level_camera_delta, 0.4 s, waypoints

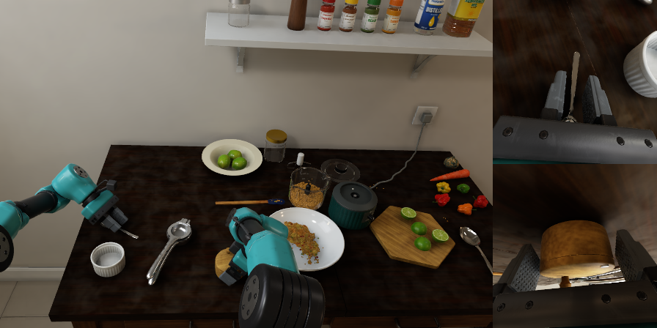R 26 916 720, -41 89 19, -41 0 -91, 94. L -333 916 861, 74 60 -31, -40 0 -92, 24. Camera 949, 4 61 79, 100 -6 0

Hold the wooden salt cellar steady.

R513461496500500500460 L545461496504496489540
